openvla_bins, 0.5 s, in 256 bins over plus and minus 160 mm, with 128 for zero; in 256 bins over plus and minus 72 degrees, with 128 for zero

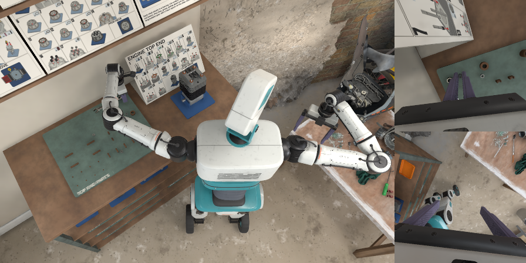R 545 15 1443, -12 60 79, 87 44 -20, 128. L -409 -184 1665, -2 44 90, 43 81 -39, 12. Base. Camera 1465, 2 -45 -89

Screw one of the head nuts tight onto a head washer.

128 128 128 128 128 128 255 172 110 70 134 119 117 0 128 128 128
